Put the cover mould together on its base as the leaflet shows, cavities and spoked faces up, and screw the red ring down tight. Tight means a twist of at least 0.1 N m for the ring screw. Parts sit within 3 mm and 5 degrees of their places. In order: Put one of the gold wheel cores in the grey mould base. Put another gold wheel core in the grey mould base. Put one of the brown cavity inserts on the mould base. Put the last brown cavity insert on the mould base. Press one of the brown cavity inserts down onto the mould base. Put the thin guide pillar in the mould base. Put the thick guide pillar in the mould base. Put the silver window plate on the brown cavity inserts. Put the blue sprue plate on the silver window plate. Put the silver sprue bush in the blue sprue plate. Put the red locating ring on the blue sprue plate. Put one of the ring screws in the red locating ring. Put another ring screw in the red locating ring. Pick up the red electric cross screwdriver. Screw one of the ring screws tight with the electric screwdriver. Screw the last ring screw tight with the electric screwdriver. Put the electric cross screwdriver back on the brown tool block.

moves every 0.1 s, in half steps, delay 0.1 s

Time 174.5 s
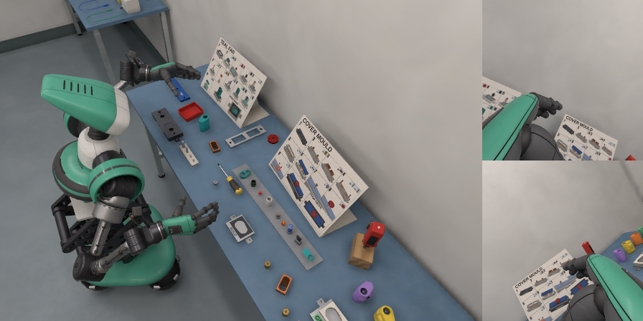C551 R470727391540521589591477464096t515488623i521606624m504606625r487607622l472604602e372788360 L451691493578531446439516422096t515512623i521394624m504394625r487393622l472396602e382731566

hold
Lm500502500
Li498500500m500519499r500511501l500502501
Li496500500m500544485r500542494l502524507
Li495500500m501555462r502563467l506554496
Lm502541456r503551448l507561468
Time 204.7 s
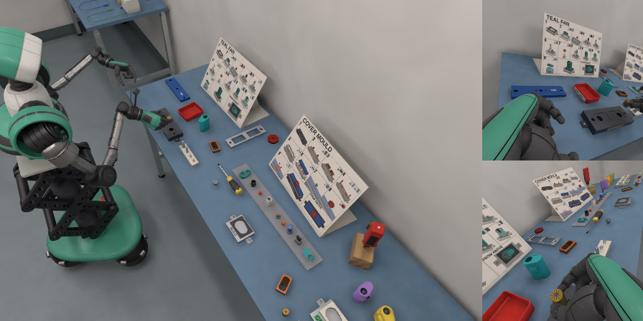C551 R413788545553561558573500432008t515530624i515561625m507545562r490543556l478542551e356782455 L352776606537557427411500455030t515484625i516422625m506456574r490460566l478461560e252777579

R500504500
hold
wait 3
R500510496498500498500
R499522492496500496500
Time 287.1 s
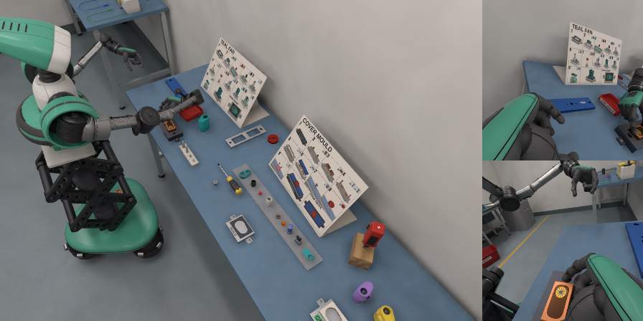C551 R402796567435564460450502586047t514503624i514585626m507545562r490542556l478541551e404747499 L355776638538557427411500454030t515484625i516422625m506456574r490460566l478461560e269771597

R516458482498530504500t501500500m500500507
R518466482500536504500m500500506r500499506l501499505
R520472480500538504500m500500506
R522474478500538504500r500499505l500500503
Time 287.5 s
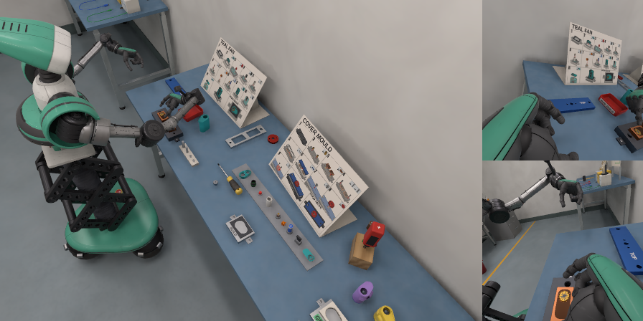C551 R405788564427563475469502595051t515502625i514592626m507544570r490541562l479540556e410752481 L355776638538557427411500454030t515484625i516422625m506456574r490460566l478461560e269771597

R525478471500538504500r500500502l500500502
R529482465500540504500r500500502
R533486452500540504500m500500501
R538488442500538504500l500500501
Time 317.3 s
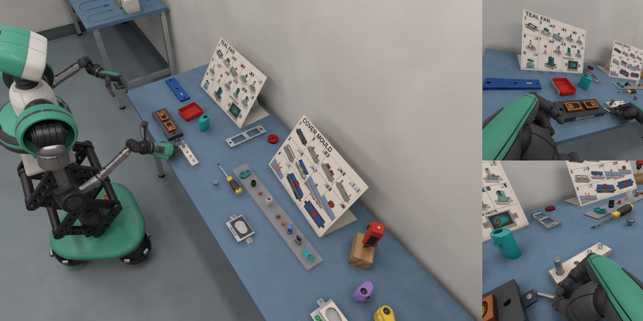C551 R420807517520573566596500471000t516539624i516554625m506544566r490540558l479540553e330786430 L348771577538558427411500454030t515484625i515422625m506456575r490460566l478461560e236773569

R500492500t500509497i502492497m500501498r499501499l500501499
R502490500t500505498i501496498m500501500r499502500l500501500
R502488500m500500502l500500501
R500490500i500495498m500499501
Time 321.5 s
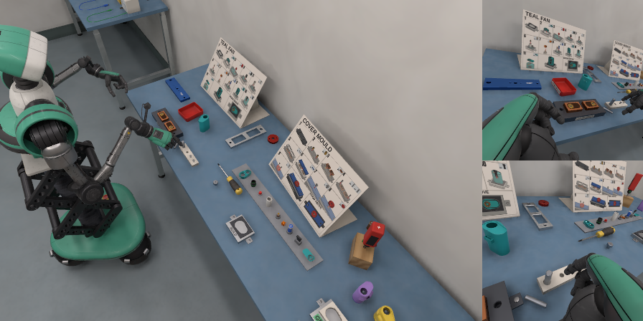C551 R420793512511593536595500470052t515502624i515595626m506544575r490540566l479539560e346787440 L348771577538558427411500454030t515484625i515422625m506456575r490460566l478461560e236773569

Rt501511483i500490489
Rt501510486i501489483
Rt501511491i502490487
Rt501511497i502490493
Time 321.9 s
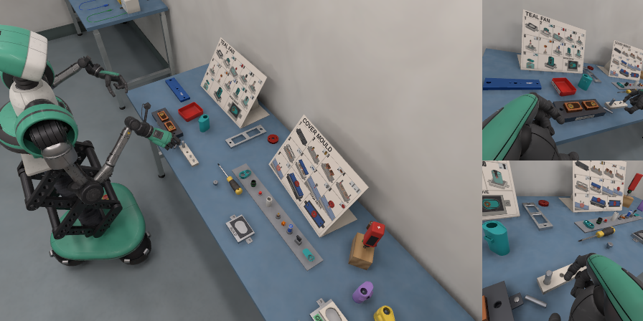C551 R420793512511593536595500470031t516516608i516579611m506544575r490540566l479539560e346787440 L348771577538558427411500454030t515484625i515422625m506456575r490460566l478461560e236773569

Rt501511499i501490499
Rt501509500i501488500
Ri500495500
Rt500503500i501495500
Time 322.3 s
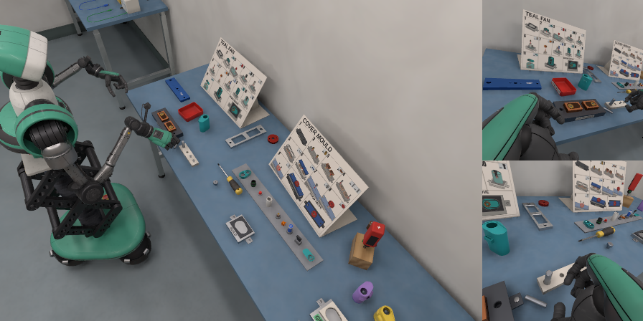C551 R420793512511593536595500470014t517527606i517568608m506544575r490540566l479539560e346787440 L348771577538558427411500454030t515484625i515422625m506456575r490460566l478461560e236773569

Rt499497500
Rt499499500
Rt500501500i500499500
Rt500501499i500497499m500500499r500500499l500500499
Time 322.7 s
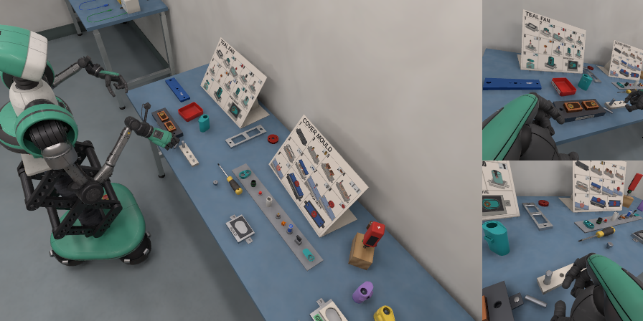C551 R420793512511593536595500470010t517528607i518563608m506544575r490540566l479539560e346787440 L348771577538558427411500454030t515484625i515422625m506456575r490460566l478461560e236773569

Rt501501500i499500500m500499500l501500500
Rt501501500
Rt500501500i500501500
hold
R500506502
R500514504
R500520504
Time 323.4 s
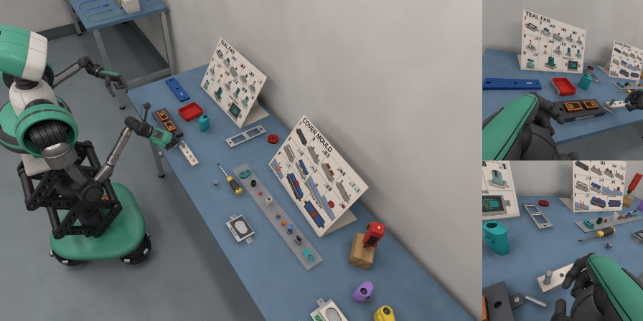C551 R420794512511593536595500470007t517531606i518563607m506543575r490540566l479539559e345787440 L348771577538558427411500454030t515484625i515422625m506456575r490460566l478461560e236773569

R500520504e499500492
R500518504
R502518504
R502518502
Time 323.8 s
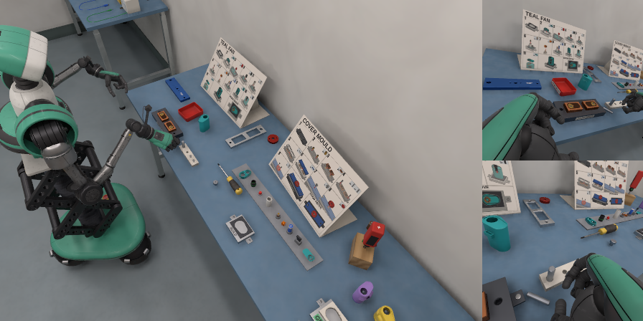C551 R420798513511593536595500470007t517531606i518563607m506543575r490540566l479539559e345787439 L348771577538558427411500454030t515484625i515422625m506456575r490460566l478461560e236773569

R502518502
R500518504
R500518504
hold
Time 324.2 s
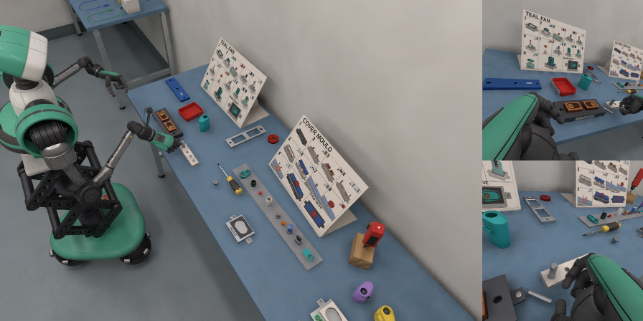C551 R420802514511593536595500470007t517531606i518563607m506543575r490540566l479539559e344787439 L348771577538558427411500454030t515484625i515422625m506456575r490460566l478461560e236773569

hold
R500500500
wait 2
R500506504500506502500
R503512510500512502500
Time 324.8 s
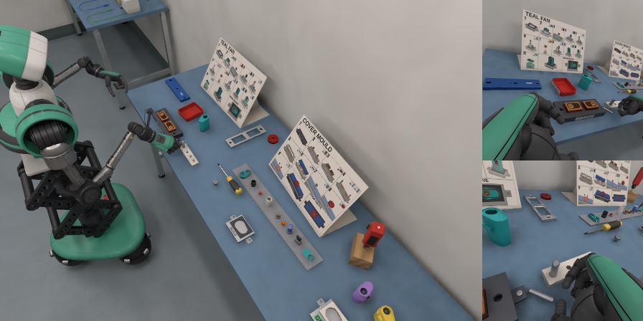C551 R420803514511593536595500470007t517531606i518563607m506543575r490540566l479539559e344787439 L348771577538558427411500454030t515484625i515422625m506456575r490460566l478461560e236773569

R504518516500518500500
R504522518500522500500e508500523
R504526516500520500500e519496512
R505526512500516500500e517498508
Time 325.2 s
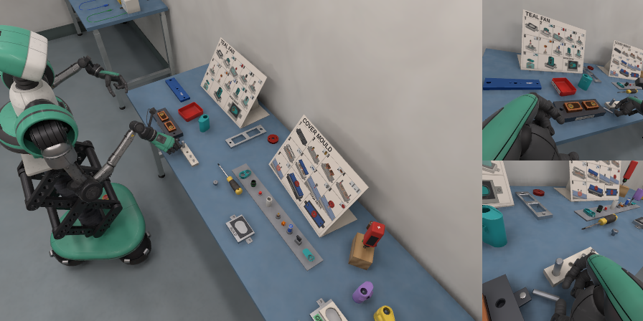C551 R421807517515593534591501458007t517530606i518563607m506543575r490540566l479539559e345787444 L348771577538558427411500454030t515484625i515422625m506456575r490460566l478461560e236773569

R503524508500510500500
R500520504
R498516502
R500512502500500502500m500501500
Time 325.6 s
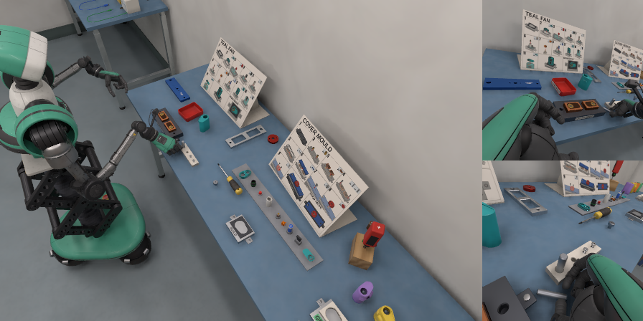C551 R422810518518593533588500452007t517530606i518562607m506543574r490540566l479539559e346787445 L348771577538558427411500454030t515484625i515422625m506456575r490460566l478461560e236773569

Ri499501501
hold
Ri499502501
Ri499502501
hold
Ri499502501
hold
Ri499503501
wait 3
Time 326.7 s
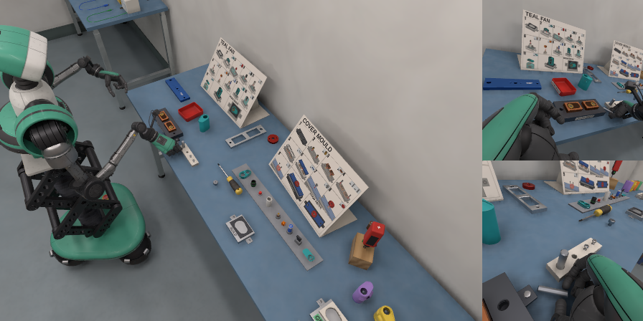C551 R421812518518593533587500451008t517530606i518563608m506544574r490540566l479539559e345787445 L348771577538558427411500454030t515484625i515422625m506456575r490460566l478461560e236773569

R500500502
R498500502
R498502502
hold
R500502502
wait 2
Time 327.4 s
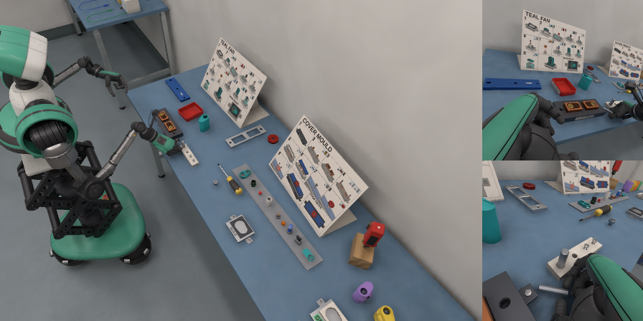C551 R421812518518593533588500452009t517530606i518564608m506544574r490540566l479539559e345787445 L348771577538558427411500454030t515484625i515422625m506456575r490460566l478461560e236773569

Ri500500501
Ri500499500
hold
R500502500
Ri500499500
hold
Ri500499500
Ri500498500
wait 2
Rt500505500i501495500
hold
Ri500495500
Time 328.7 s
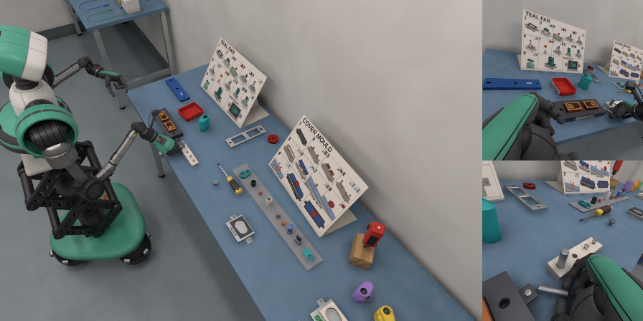C551 R421812518518593533588500452003t517534606i518560608m506544574r490540566l479539559e345787445 L348771577538558427411500454030t515484625i515422625m506456575r490460566l478461560e236773569

Ri500495500
Rt500501500i500495500
Rt500501500i500497500
Rt500499499i500499499
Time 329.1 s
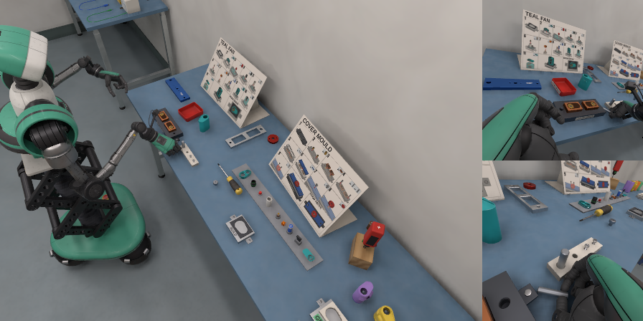C551 R421812518518593533588500452000t517535606i518557608m507544574r490540566l479539559e345787445 L348771577538558427411500454030t515484625i515422625m506456575r490460566l478461560e236773569

Rt501502498i501497498m500500497r500501498l500500498
R500502502r500500497
R500502502t501503499i501496499m500500497r500500497l500500497
Rt500503499m500500497r500500497
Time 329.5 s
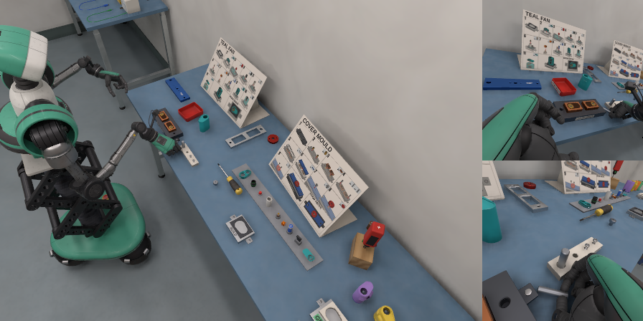C551 R421812518517593533588500452000t518535605i519556607m507544572r490540564l479539558e345787445 L348771577538558427411500454030t515484625i515422625m506456575r490460566l478461560e236773569

Rm500500497r500500497l500500498
Rt500504499m500500497r500500497l500501498
Rm500500497r500500497l501501498
Rm500500497r500501498l500501498
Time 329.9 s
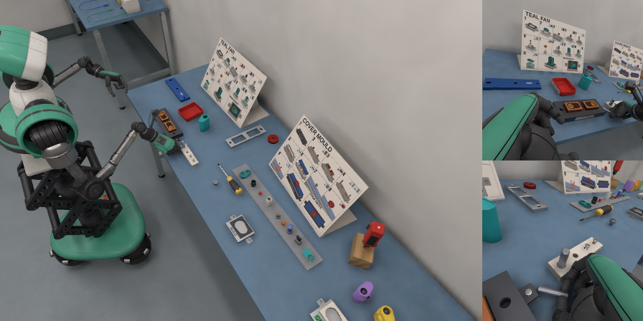C551 R421812518518593533588500452000t518535606i519556608m507544568r490540560l479540554e345787445 L348771577538558427411500454030t515484625i515422625m506456575r490460566l478461560e236773569

Rm500500497l500501498
hold
R500500500r500501499
R500498500e508498495
R500496500e513496493
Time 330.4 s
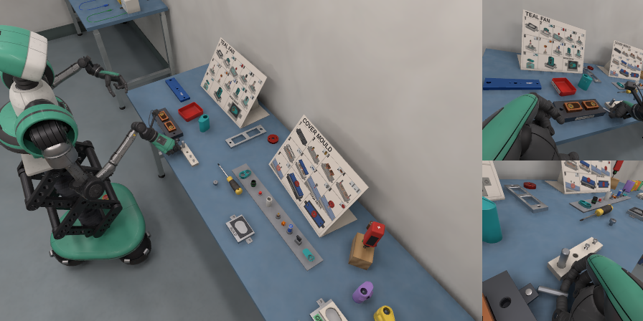C551 R421812518517593533588500452000t518536606i519556608m507544565r490541558l479541553e345787445 L348771577538558427411500454030t515484625i515422625m506456575r490460566l478461560e236773569

R500492500t501502499i500498499e512498495
R500488500m500500501r499500501l500500501
R500484500m500500502
R500484500t500502499r500500502l500499502
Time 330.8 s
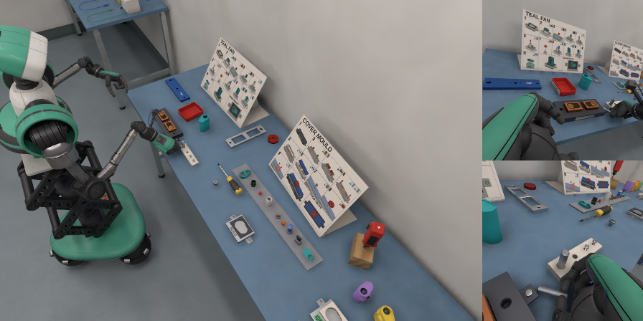C551 R421811518517593533588500452000t518536606i519556608m507544565r490541558l478541553e347787444 L348771577538558427411500454030t515484625i515422625m506456575r490460566l478461560e236774569

R500488500m500500502
hold
hold
hold
